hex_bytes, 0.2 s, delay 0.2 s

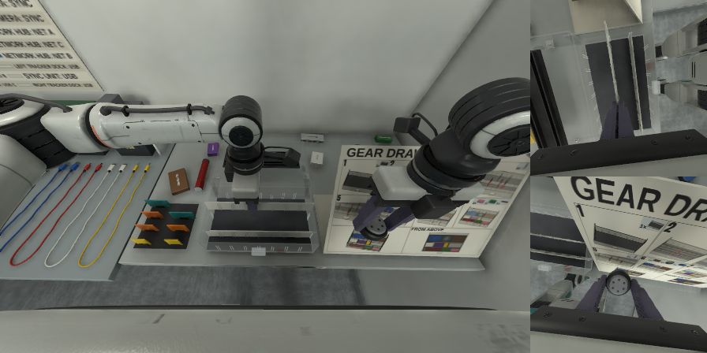R 234 363 154, 0 100 0, 100 0 0, 56. L -34 421 233, 0 100 0, -2 0 -100, 2. Base. Head 0 52. Camera 519, 0 79 62, 100 0 0

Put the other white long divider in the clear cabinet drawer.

8008008008008008009DA8037FE846800800800FFF800800800800800
